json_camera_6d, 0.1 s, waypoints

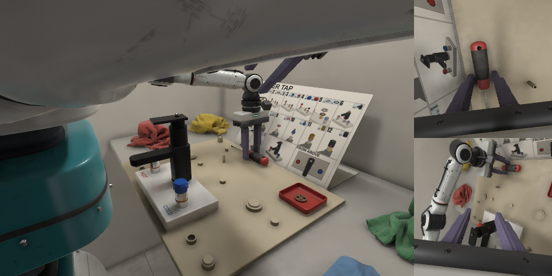R 115 -139 491, -36 44 82, 39 87 -30, 56. L 165 61 808, 6 95 30, -85 21 -48, 42. Base. Camera 382, -2 -93 -36
{"right": {"position": [0.115, -0.139, 0.491], "rotation": [0.848, -0.212, 0.485, 0.389, 0.871, -0.301], "gripper": 0.056}, "left": {"position": [0.165, 0.061, 0.808], "rotation": [0.521, 0.228, -0.823, -0.852, 0.207, -0.482], "gripper": 0.042}, "base": [0.000, 0.000, 0.000]}

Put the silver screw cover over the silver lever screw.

{"right": {"position": [0.116, -0.139, 0.490], "rotation": [0.847, -0.211, 0.487, 0.389, 0.871, -0.299], "gripper": 0.056}, "left": {"position": [0.164, 0.045, 0.802], "rotation": [0.520, 0.215, -0.826, -0.851, 0.208, -0.482], "gripper": 0.042}, "base": [0.000, 0.000, 0.000]}
